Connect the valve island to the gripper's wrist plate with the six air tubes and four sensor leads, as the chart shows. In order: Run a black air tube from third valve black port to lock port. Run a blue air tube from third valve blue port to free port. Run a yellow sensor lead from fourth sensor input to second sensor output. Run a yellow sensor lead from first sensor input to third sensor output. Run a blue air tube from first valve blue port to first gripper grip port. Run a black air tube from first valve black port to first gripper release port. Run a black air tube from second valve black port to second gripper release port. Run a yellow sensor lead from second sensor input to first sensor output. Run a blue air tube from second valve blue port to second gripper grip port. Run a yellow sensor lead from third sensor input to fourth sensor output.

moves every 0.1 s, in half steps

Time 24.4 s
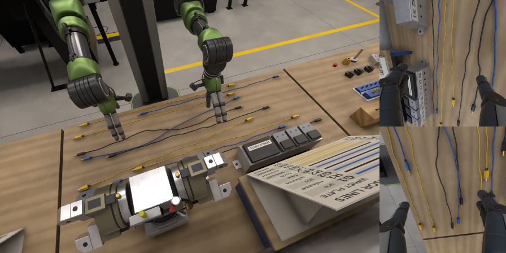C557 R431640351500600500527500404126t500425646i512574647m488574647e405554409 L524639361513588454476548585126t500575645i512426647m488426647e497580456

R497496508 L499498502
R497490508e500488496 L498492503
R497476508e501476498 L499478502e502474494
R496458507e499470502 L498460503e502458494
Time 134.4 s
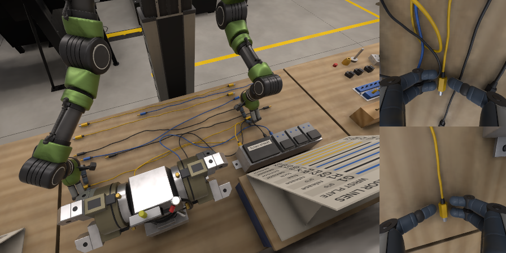C557 R402674297507598480533479408019t500482628i512519630m488518631e426580367 L566674375510598482453521586015t500516628i512483631m488484631e542591448

Ri500495501m500495500 L499508502t500497502i500505500m500505500
R503508499t500503502i500495500m500495500 Lt500502502i500506499m500505500
Rt500502502i500495500m500495500 Lt500502502i500502499m500501500
Rt500498502i500495500m500501500 Lt500498500i500504498m500503499
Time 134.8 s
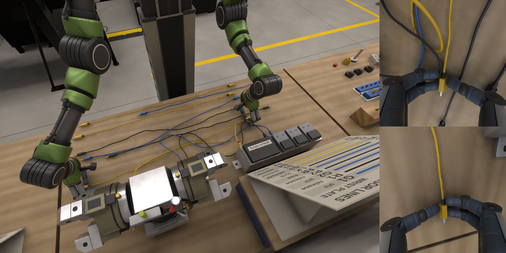C557 R402674297507598480533479408009t500487627i512513631m488514631e426580366 L566674375510598481453521586012t500514628i512485632m488487631e542591448

Rt500496502i500495500m500501500 Li500504498m500503498
Ri500495500
Rt500501500i500498498m500496498
R502504501t500502500 L501504503
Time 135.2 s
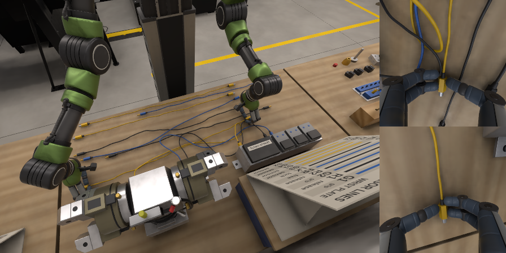C557 R402674296507598480533479408009t500486627i512511631m488514630e426580366 L566674375510598481453521586011t500513627i512485631m488487631e542591448

R501502503i500500499m500497499 L501502503
R502496501 L499498502
R501492503t500501501 L499494502
R503486503 L499488504
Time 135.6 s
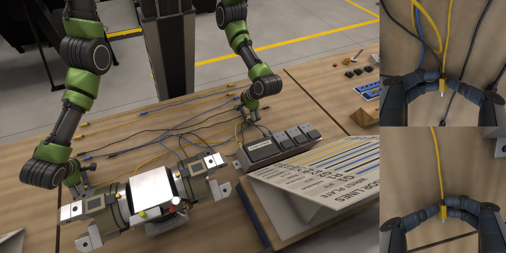C557 R402674296507598480533479408009t500486628i512511630m488514630e426580367 L566673374510598481453521586010t500514628i512486631m488488630e542591448

R502482505t500502500 L498484506
R500478506i500498499 L497480507t500498499i500503499m500503499
R500478506t500502500i500498499m500497499 L498480506t500497499i500504499
R500482504t500502499i500497499 L500484506i500504498
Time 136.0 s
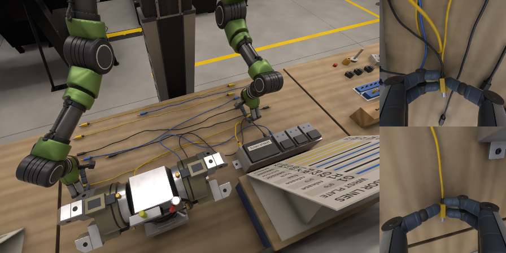C557 R402670297507598480533479408006t500488628i512510630m488513630e427581369 L566670375510598481453521586008t500512628i512487631m488488630e541591450

R501488503t500503499m500496499 L500490504t500496498i500505498m500504498
Rt500504498m500496498 Lt500496498m500505498
Ri500496498m500495498 Lt500496498i500506498
Rt500505498 Lt500495498i500506497m500506497
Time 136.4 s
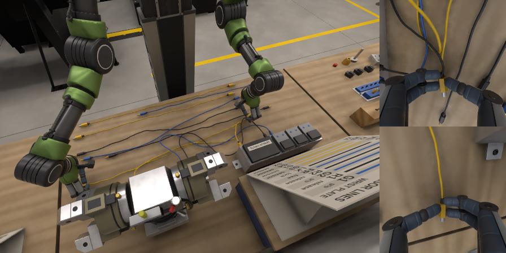C557 R402670297507598480533479408005t500489628i512510630m488512631e427582370 L566669375510598481453521586006t500511628i512488631m488488631e541591450

Ri500495498m500494497 Li500507497
Rt500505497i500495497 Lt500494497m500507496
Rt500506497i500494497m500493496 Li500508496
Rm500492496 Lt500494496m500508496
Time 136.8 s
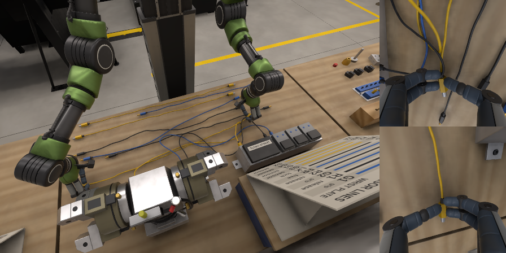C557 R402670297507598480533479408004t500489627i512510630m488512631e427582370 L566669375510598481453521586005t500510627i512488631m488488631e541591450

Rt500506497i500493496m500492495 L499504504t500493496i500508496m500509495
L498514506i500509496
Rt500507496i500492495m500491494 L497522507t500493496
L499522508t500492495i500510495m500510494
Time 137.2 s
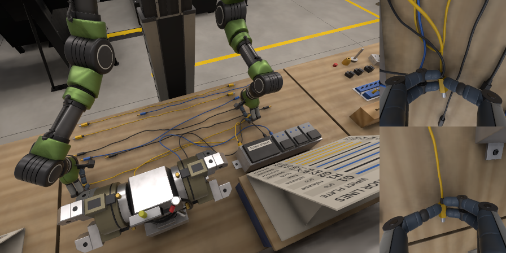C557 R402670297507598480533479408004t500489627i512509630m488512631e427582370 L566672375510598481453521585005t500510627i512488631m488488631e541591450

L499516508t500493496i500509496m500509495
Rt500509496i500491495m500489494 Lt500500499i500503497m500503497
Lt500508501i500495499m500495498
Lt500511502i500493499m500492499
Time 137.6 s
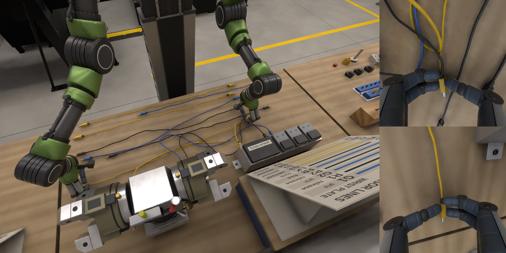C557 R402670297507598480533479408003t500490628i512509631m488512631e427582370 L566673375510598482453521586011t500513627i512485630m488486630e541591449

Rt500510494i500490494m500488492 Lt500512503i500493500m500491500
Lt500506502i500495500m500495501
Lt500504501
Li500499500
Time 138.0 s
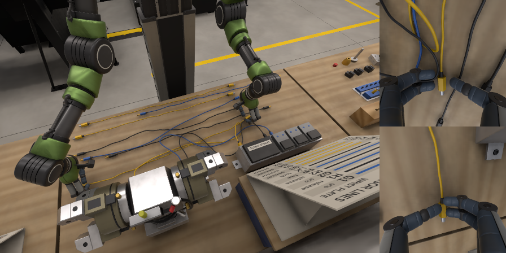C557 R402670297507598480533479408003t500490628i512509631m488512631e427582370 L566673376510598482453521586024t500520629i512479630m488480631e541591450

Lt500503501i500501500
L499500502
L499496504t500502502
L499490504t500502502
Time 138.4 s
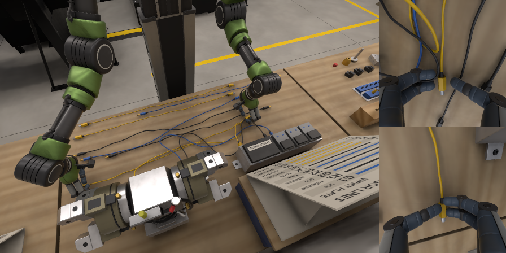C557 R402670297507598480533479408003t500490628i512509631m488512631e427582370 L566673376510598482453521586025t500522630i512480630m488480631e541591450

L498480506
L496470505
L494466504t500499499
L492466504
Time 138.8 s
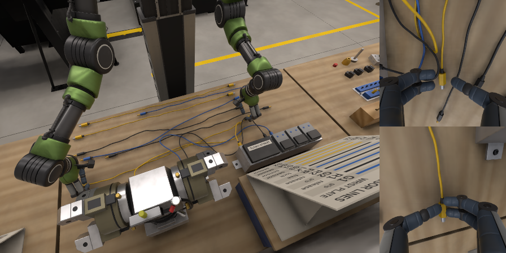C557 R402670297507598480533479408003t500490628i512509631m488512631e427582370 L565668376510598481453521586026t500522630i512480631m488480631e541591451

L493470502
L495478502
Rt500509495m500487491 L497488501t500499500
hold
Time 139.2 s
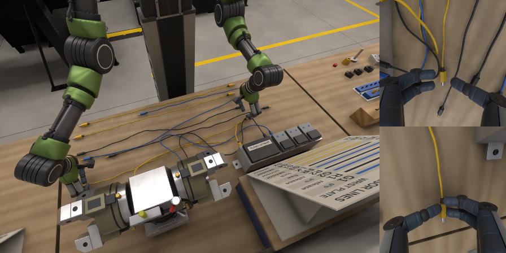C557 R402670297507598480533479408003t500490628i512509631m488512631e427582370 L564664376510598481453521586025t500521630i512480631m488480631e540591453

hold
R493498502 L497494501498500499500
R484498498 L491488501
R470498495 L479482499494500498500
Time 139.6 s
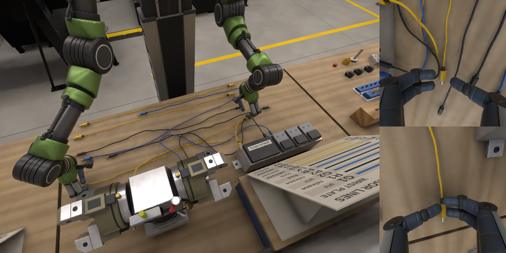C557 R400670297507598480533479408003t500490628i512509631m488512631e427581369 L563663376511598481453522585024t500521630i512480631m488480631e540591453

R458498493 L469478493493500497500
R445498488 L457478484492502499500
R437498487 L447482476
R433496486 L441490470499504502500
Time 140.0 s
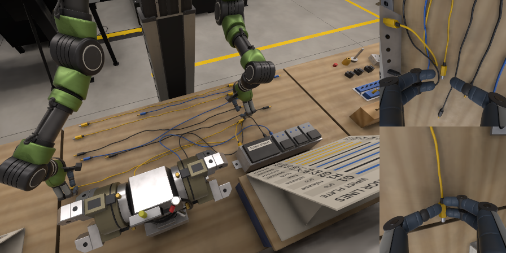C557 R391670294507598480533479408003t500490628i512509631m488512631e422578364 L555660373512597477454526585024t500521630i512480631m488480631e540591455

R435496486 L439500463504504501500
R437496487 L440510461506506502500
R438498488 L444518462507506503500
R444498490 L452524467
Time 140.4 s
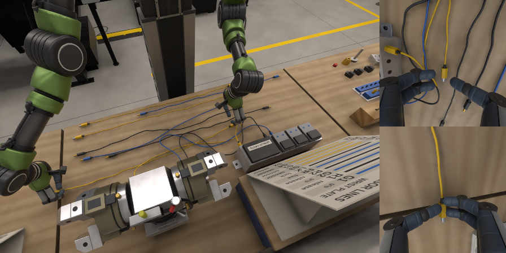C557 R379670292507598480533479408003t500490628i512509631m488512631e414571356 L544662365510597480456522587024t500521630i512480631m488480631e542591448

R450496490 L461526473
R462496492 L473524481
R474494497498500499500 L483518487
R487494501e476456468 L491512495
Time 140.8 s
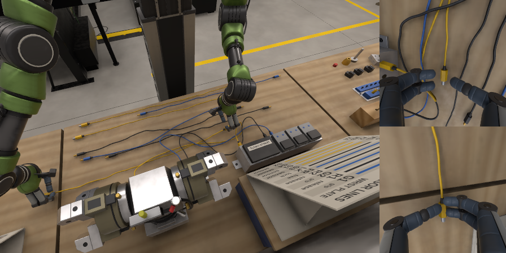C557 R372670290508598480533478408003t500490628i512509631m488512631e406559346 L539666362510598481457522588024t500521630i512480631m488480631e542591442

R494494504e486472480 L494508498
R498494506t500508496i500490493m500487490
L499500502500502500500
hold
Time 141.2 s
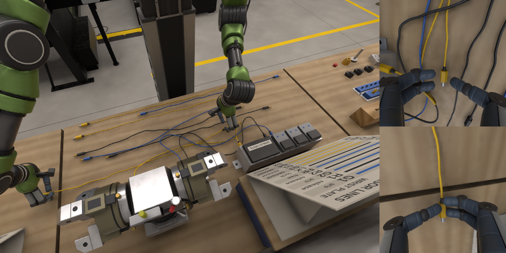C557 R372670290508598480533478408003t500490628i512509630m488512631e404556344 L539667361510598481457522588024t500521630i512480631m488480631e542591442

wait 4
L503500503
hold
hold
hold
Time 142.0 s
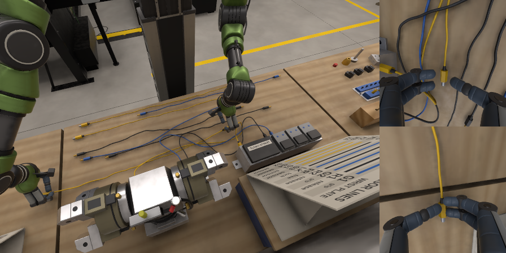C557 R372670290508598480533478408003t500490628i512509630m488512631e404556344 L539667361510598481457522588024t500521630i512480631m488480631e542591442

L501514503500498500500
L502528501500496500500
L504536500500494500500
L504532500
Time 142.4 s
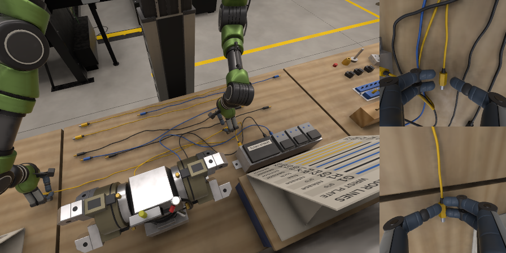C557 R372670290508598480533478408003t500490628i512509630m488512631e404556344 L539671361510598481456521587024t500521630i512480631m488480631e542591440

L503524499
L502516501t500496500i500504500m500504500
L502510501t500496501i500505500m500505500
L503510499t500497501i500505500m500505500
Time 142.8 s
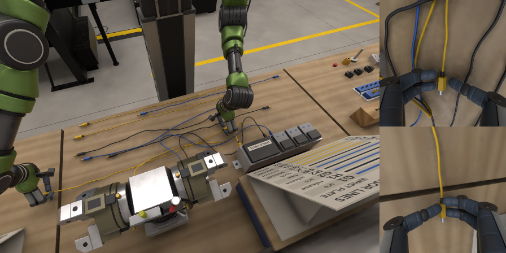C557 R372670290508598479533478408003t500490628i512509630m488512631e404555344 L539674361510598482455521587017t500517628i512482631m488482631e542591439

Lt500497502i500505500m500505500
R504496501t500508497m500486490 L503508499t500497502i500505500m500505500
Lt500500502i500505500m500501500
Lt500504502i500502500m500499500
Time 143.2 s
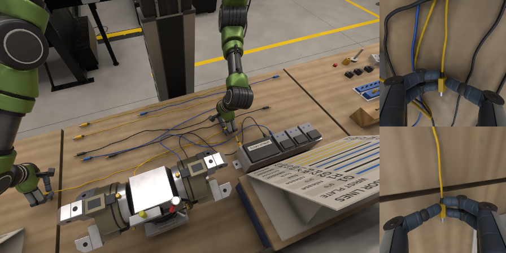C557 R372670290508598480533478408003t500489628i512509630m488512631e404555344 L539674361510598481455521587009t500512628i512487631m488486631e542591439

Lt500499500i500502498m500503498
Lm500504498
L501504503i500501499
L502500501m500503499
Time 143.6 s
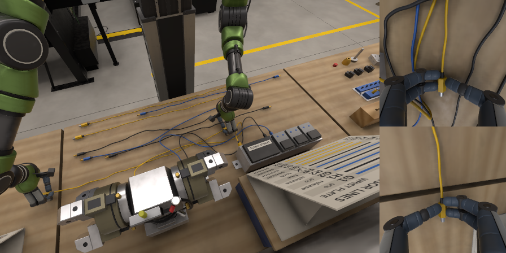C557 R372670290508598480533478408003t500489628i512509630m488511631e404555343 L539674361510598481455521587009t500512627i512487630m488486630e542591439

Re501504503 L502496501
L501492503
L500488504
L500482504
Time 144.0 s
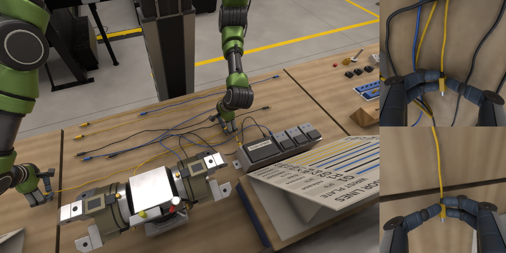C557 R372670290508598480533478408003t500489628i512509630m488511631e404555344 L539673361510598481455521587008t500512628i512488630m488487630e542591439

L499480504t500498499i500502499m500502500
L499480504
L499484504500498500500t500497498i500503499m500503499
L500490504t500496498
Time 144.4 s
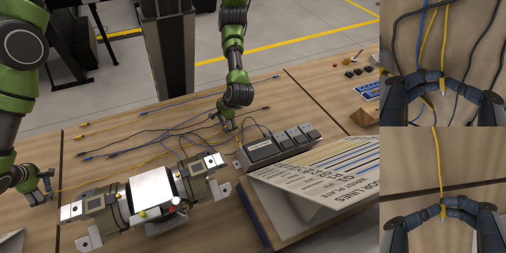C557 R372670290508598480533478408003t500489628i512509630m488511631e404555344 L539670361510598481455521587007t500512628i512489630m488488631e542591440

Ri500490494m500486489 L501494503i500503499m500504498
Lt500496498i500503499
Lt500496498i500504498m500505498
Lt500495498
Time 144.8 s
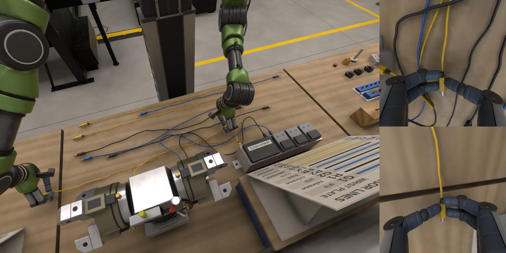C557 R372670290508598480533478408003t500489628i512509631m488511631e404555344 L539669361511598481454521586006t500511627i512489630m488488631e542591441

Li500505498m500506498
Lt500494497m500506497
Lt500494497i500506497m500507496
Lt500493497i500507497m500508496
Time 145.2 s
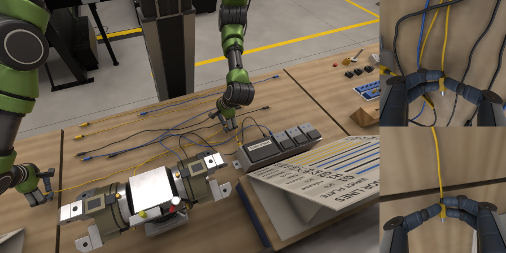C557 R372670290508598480533478408003t500489628i512509631m488511631e404555344 L539669361511598481454521586005t500510627i512489630m488488631e542591441

hold
L501498503
Lt500493496i500507496
hold
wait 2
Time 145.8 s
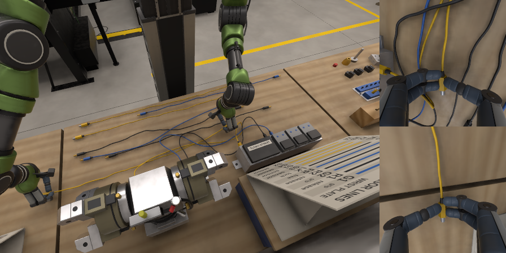C557 R372670290508598480533478408003t500489628i512509631m488511631e404555344 L539669361511598481454521586004t500510627i512489631m488488632e542591441

R501494509500496500500e518548537 L502494505499504502500
R505486517500494500500 L504488508499508502500
R507480526500492500500 L505484510500510500500
R510474531497492501500 L505480510500510500500
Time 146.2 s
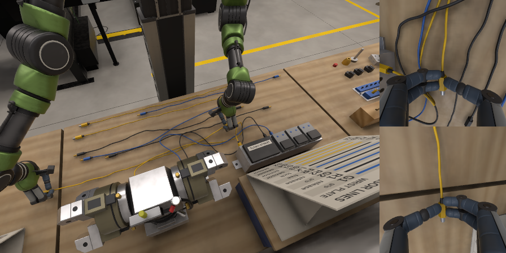C557 R372668292508598480537478409003t500489628i512509631m488511631e409567353 L539667362509598481458521588004t500510627i512489631m488488632e542591442

R519464541498482499500 L508468514496518500500
R530452552496472499500 L513454518491530501500
R544440559497460497500 L518444521483542500500
R558436562497452497500 L523440524478552496500
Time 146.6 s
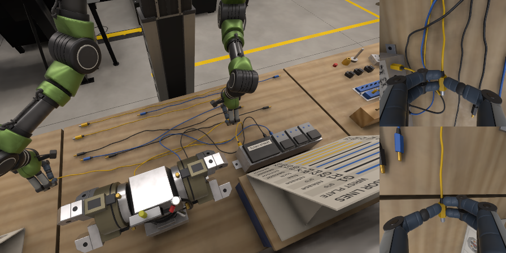C557 R378659300513597480552476418003t500489628i512509631m488511631e418580369 L541660365504596473475527593004t500510627i512489631m488488632e542591448

R567438555497446497500 L527442521479560494500i500508495m500509494
R570446547497446497500 L529448515483564489500t500491495i500509495m500510494
R570456537498446495500 L531458509490566486500t500490494i500510494m500511493
R571464528498448495500 L531464503495566483500
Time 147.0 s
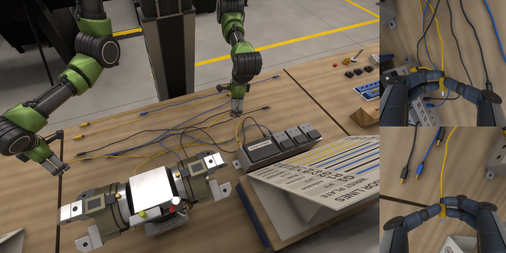C557 R390650308521596484575474439003t500489628i512509631m488511631e427587383 L546651367497593463514537592004t500510627i512490631m488488632e542591457

R571472522500448496500 L530472498503564482500
R573478521500450496500 L529476496507564481500
R574484519500448496500 L532482495513562481500
R577488516498448495500 L533488493520562482500
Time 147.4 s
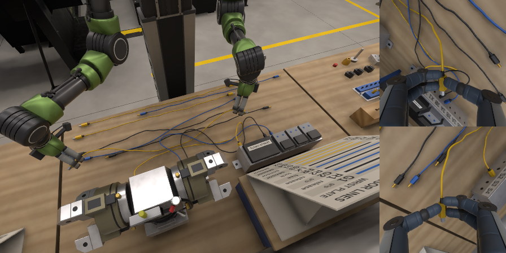C557 R403647311527596491589472465003t500489628i512509631m488511631e432589391 L552647366494595470552529581004t500510627i512490631m488488632e542591455

R582494509498446495500 L536496488526560482500
R586502504500444494500 L539502482532558484500
R592512498500442494500 L541514475538554489500
R598524494500438494500 L543524469542550490500
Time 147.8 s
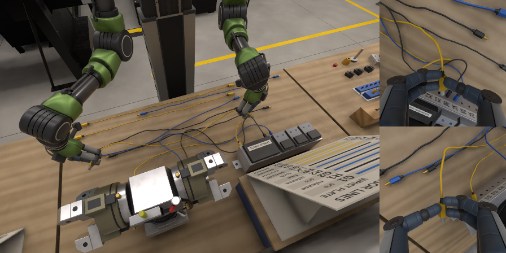C557 R418648312531595502595469498003t500489628i512509631m488511631e435590395 L559648363495600492579509561004t500510627i512490631m488488632e542591445

R604540485500438494500 L547540460536552490500
R605554477502440494500i500491494m500486488 L551554455522558491500
R592562470502450494500 L547564454511554493500
R574564468501462496500 L538564456502542494500
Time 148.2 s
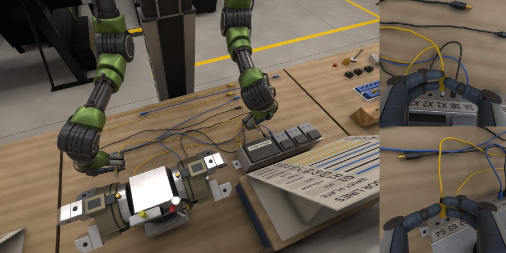C557 R436657308531594515589466530003t500489628i512509631m488511631e438589392 L567658355500600507594498533004t500510627i512490631m488488632e543589431

R548554473499476497500 L526554465500528496500
R528540481499488497500 L515540476
R513524488 L507526486
R505512491498498499500 L505514493498502499500
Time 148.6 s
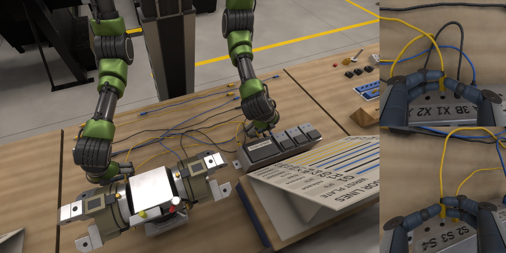C557 R441664304531593517586464537003t500489628i512509631m488511631e439588386 L570665350502600507597496524004t500510627i512490631m488488632e544588426

R504504495 L503506497498502499500
R503500497 L503500497
hold
L501500498
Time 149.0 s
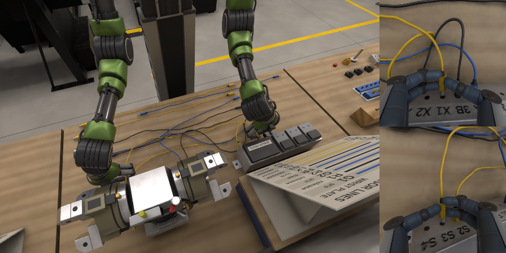C557 R441665303531594517586465537003t500489628i512509631m488511631e439588385 L571665349502600507597496523004t500510627i512490631m488488632e544588425

R500498500
hold
hold
hold
R500498500t500510495i500489493m500484486 L500496500500498500500t500489493i500512492m500513491
